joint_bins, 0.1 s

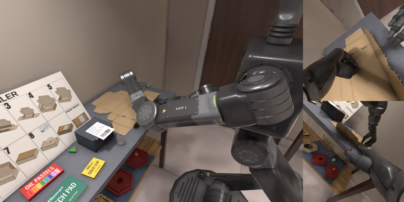R joints 0 32 -46 134 -14 -64 42, 334 -77 796, 29 10 -95, 90 30 31, 53, tips 66 79 82, 26 141 100, 4 154 102, -18 145 97, -40 121 87. L joints 60 4 -52 57 63 -69 -41, 561 -46 818, 3 7 -100, -22 97 6, 5, tips 15 -36 124, 21 -55 125, 4 -57 125, -12 -58 122, -28 -60 110. Torso joints 285. Base. Camera 97 631 1364, 40 -74 -55, -88 -48 1

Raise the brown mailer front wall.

131 126 128 125 130 129 127 142 128 128 128 128 128 128 128 128 128 128 128 128 128 128 128 129 127 128 125 128 129 126 17 128 128 128 128 128 128 128 128 128 128 128 128 128 128 128 128 128 128 128
